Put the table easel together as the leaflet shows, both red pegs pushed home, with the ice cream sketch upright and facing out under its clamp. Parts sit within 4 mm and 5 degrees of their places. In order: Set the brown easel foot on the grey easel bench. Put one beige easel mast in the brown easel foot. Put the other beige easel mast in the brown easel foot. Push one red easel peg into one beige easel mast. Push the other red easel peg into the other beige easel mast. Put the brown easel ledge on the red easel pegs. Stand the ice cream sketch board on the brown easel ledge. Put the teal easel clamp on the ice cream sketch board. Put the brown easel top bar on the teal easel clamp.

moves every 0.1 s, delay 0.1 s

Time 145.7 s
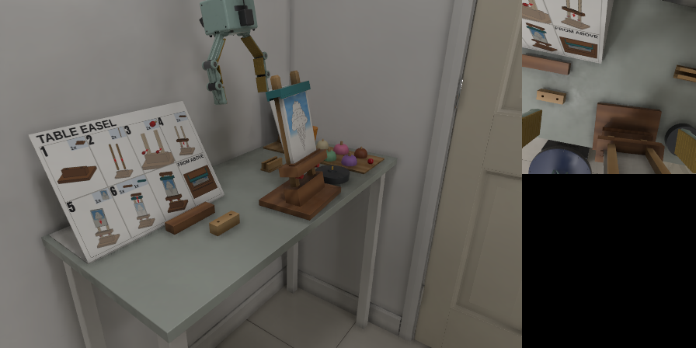C523 R484551492513599491559499581174e542423414

R471526472502502504500
R471528472502501504493
R472529472502501505500
R474530474502501505496
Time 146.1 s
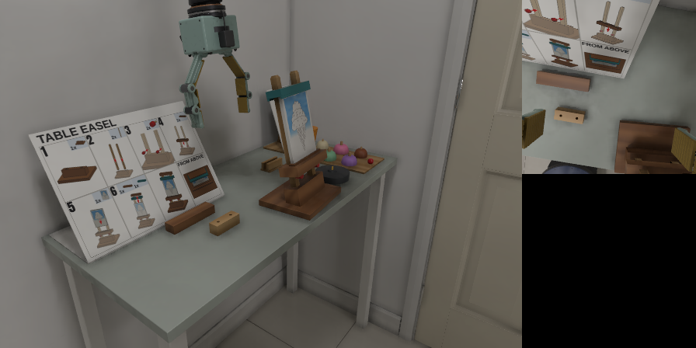C523 R473561482509599494561499580165e537424410

R475532475502501504500
R476534475502501504497
R478534476502501504500
R481533478502501504500
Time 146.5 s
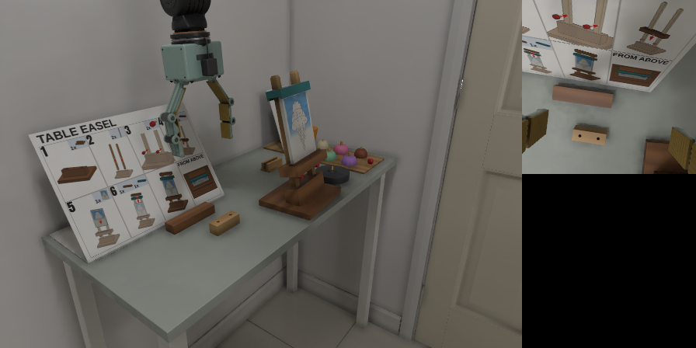C523 R462575471505600497562499578159e529426405

R483534482
R487533486501500503500
R490533491
R493531495500500502503
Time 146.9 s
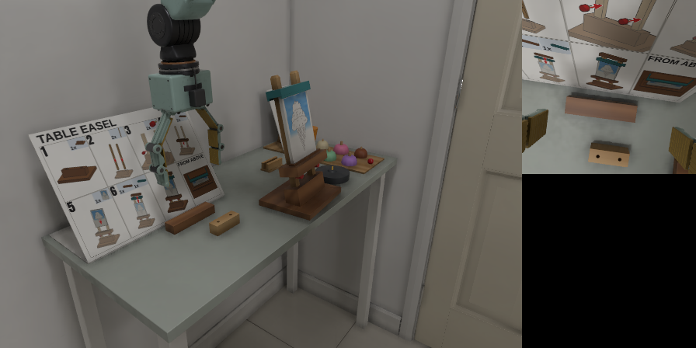C523 R454592462502600499563500578158e521433403

R496528498500500501503
R499524499500500501503
R499516499500500501494
R500512499
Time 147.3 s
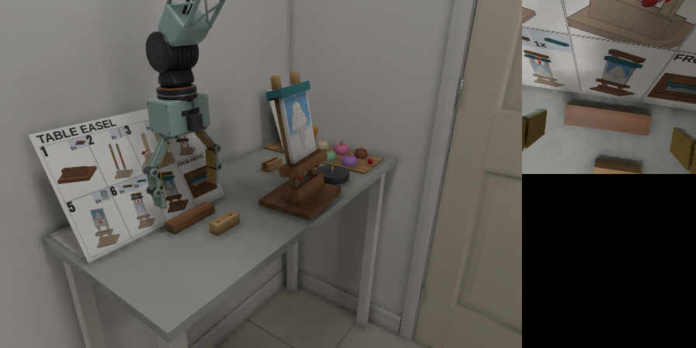C523 R452602461501600499563500578161e518439405

R500506499
hold
hold
hold
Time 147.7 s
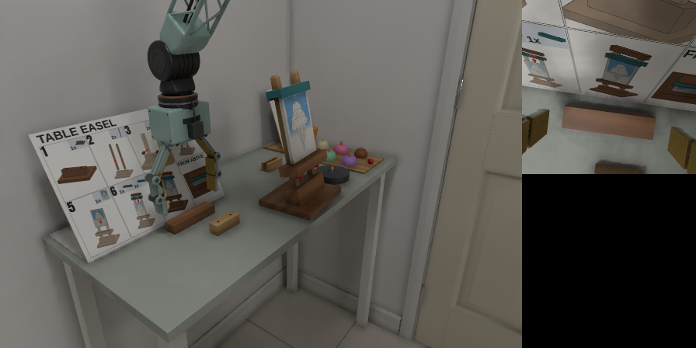C523 R452606461501600499563500578156e518440406

hold
R500502500
R500504499
R500507499
R500509499501500500500
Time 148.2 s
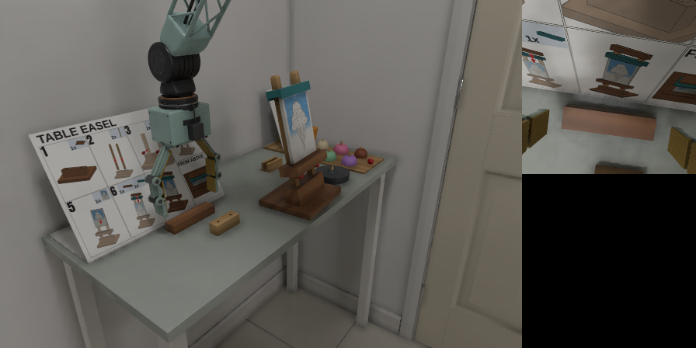C523 R452607461501600499563500578156e517441406

R501512499
R501514499
R500515500
R500514500
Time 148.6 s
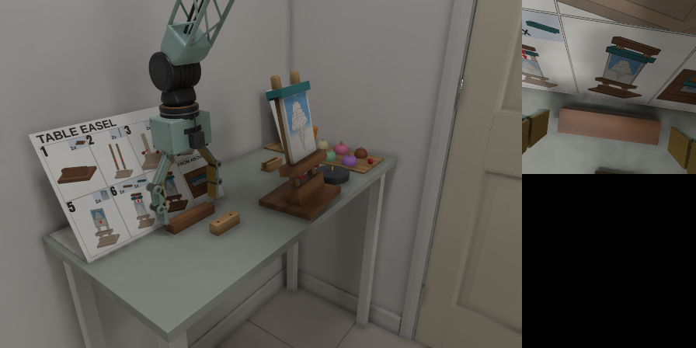C523 R452613461501600500563500578156e516445407

R500511500
R500510500
R500508500
R500506501
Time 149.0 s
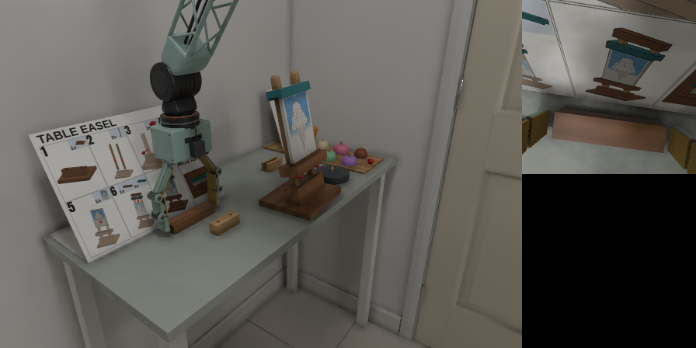C523 R452617461501600500563500578156e514447408

hold
R500501500
hold
hold
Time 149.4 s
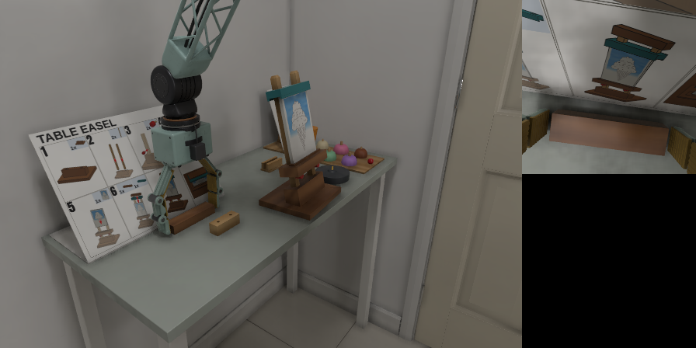C523 R452618461501600500563500578156e514448408

R500500500500500500460
R500500500500500500460
R500500500500500500460
R500500500500500500460
R500500500500500500490
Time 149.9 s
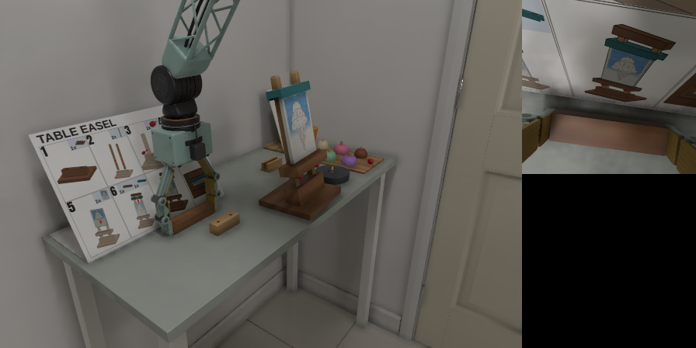C523 R452618461501600500563500578139e514448408

R500500500500500500490
R500500500500500500490
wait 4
R500496500
R501491500
R501486499
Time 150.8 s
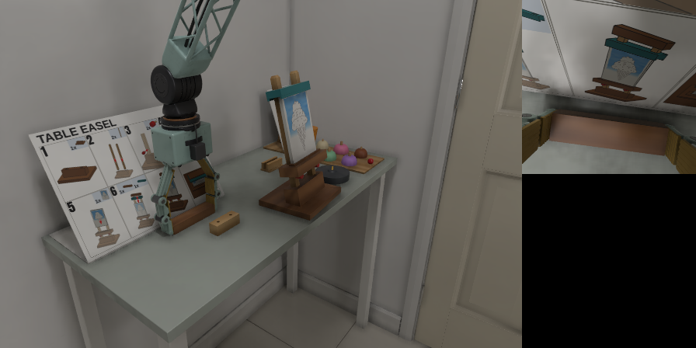C523 R452618461500600500563500578139e514447408

R500483499
R501478499
R502472499
R503467499
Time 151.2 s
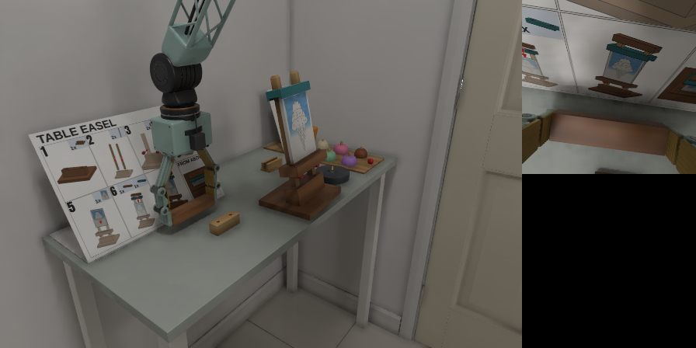C523 R453609460500600500563500578139e518440405

R504463499499499499500
R507458500498499498500
R509455500497499497500
R510453500497500496500
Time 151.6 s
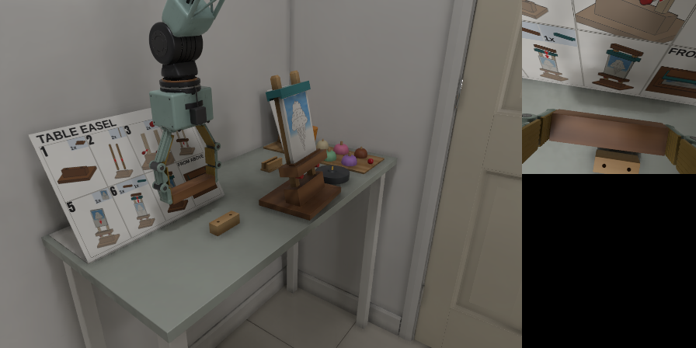C523 R455594460500600500562500578139e522431402

R510451500497500496500
R508451500497499496500
R508451499497499496500
R507451499497499496500
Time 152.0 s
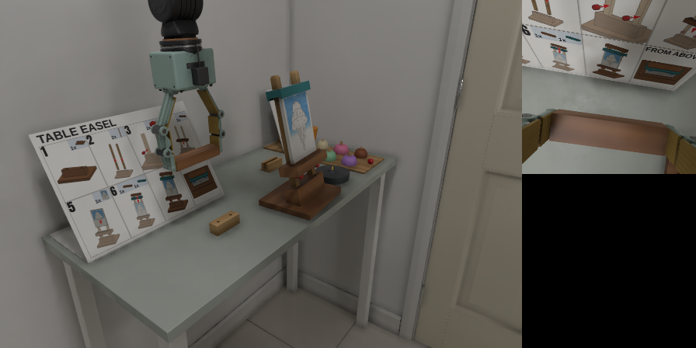C523 R459574460504600497561500579139e528421399

R508450500497499496500
R510451501497499496500
R513451502497499496500
R516452504497499496500
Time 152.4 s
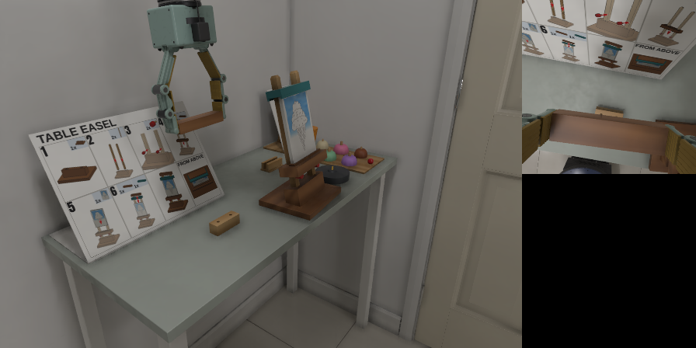C523 R463552460508600494560500580139e534413395

R518453507497499496500
R522457511497499496500
R526461516497499496500
R531468521497499496500
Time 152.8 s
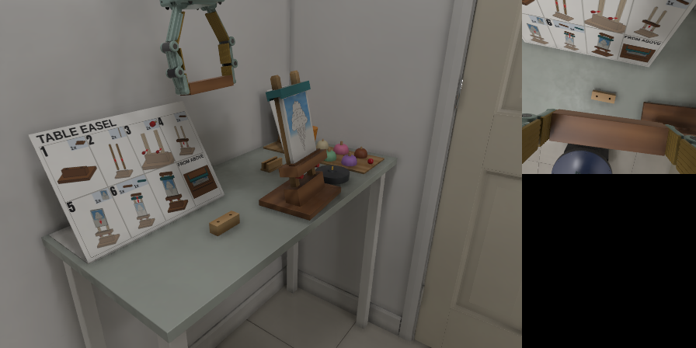C523 R470532463512599491559500581139e541407394

R535476525497499496500
R536484529498499496500
R536488530498500496500
R533492529499500497500
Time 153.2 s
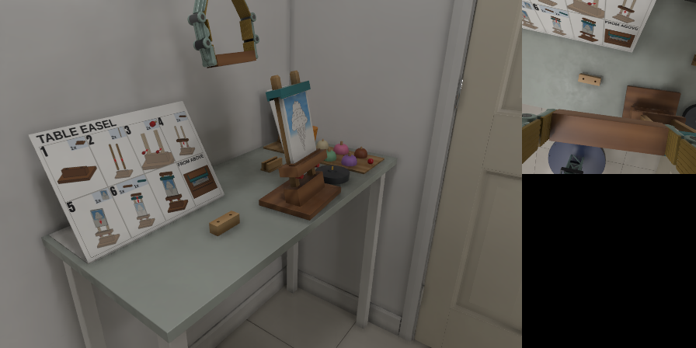C523 R487520474516598488558501582139e550406400

R532496529
R530499528500499498500
R528502527
R526505525
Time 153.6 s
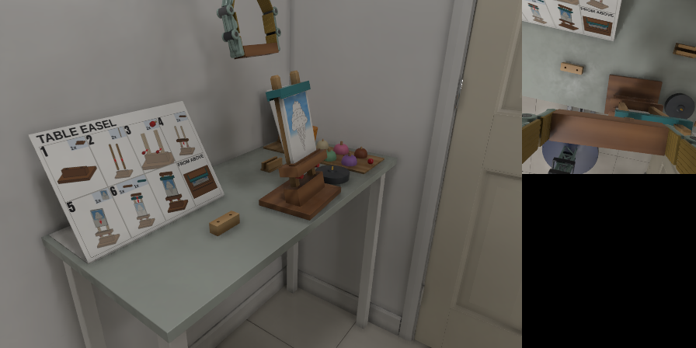C523 R499518485517598486557501582139e554407406

R524505524
R519505521
R515505517501500499500
R512504512
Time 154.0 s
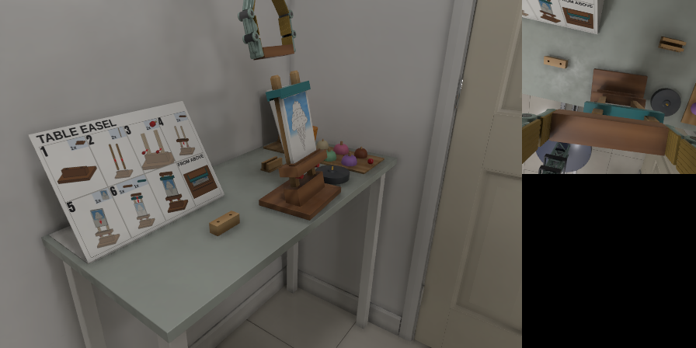C523 R509520495518597486557501582139e558410412

R508502508
R504501504
hold
hold
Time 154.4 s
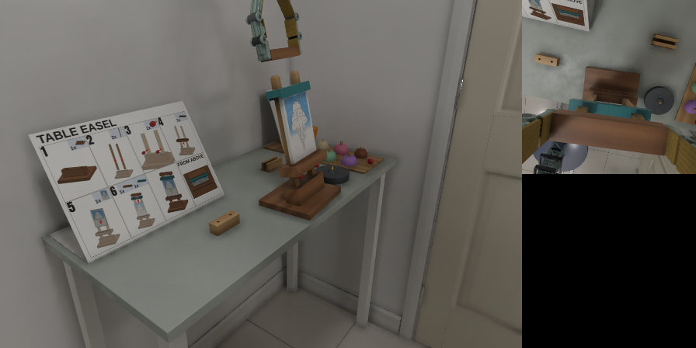C523 R513522499518597487557500582139e560411414

R501499500
hold
hold
R500502500
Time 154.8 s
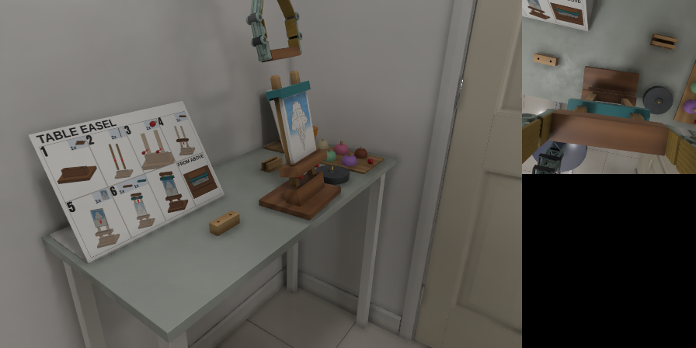C523 R513521499519597487557500582139e560411414

R500504499
R501506499
R501507498
R502510498501500501500
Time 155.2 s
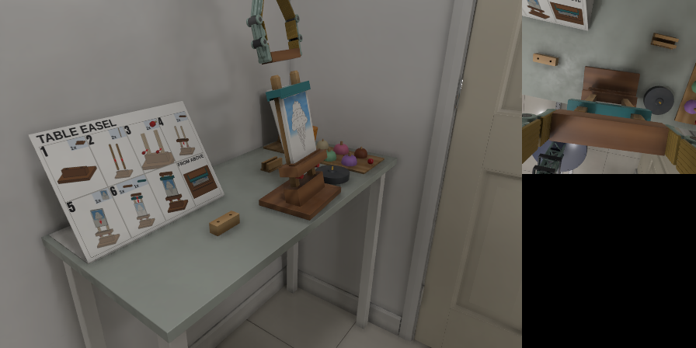C523 R513523499519597487557500582139e560411414

R502512498
R503511499
R503510500
R502508499
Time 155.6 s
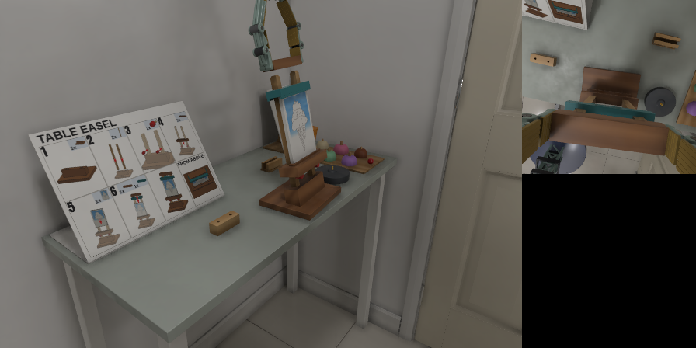C523 R514528498518598488557500582139e560410414

R501506499
R501505499
R501505499
R501504499
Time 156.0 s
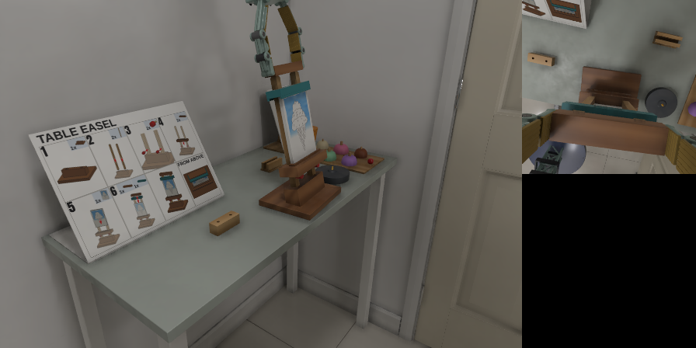C523 R515531498518598488557500582139e560411414

R500504499
R501504499
R501505499
R501504500
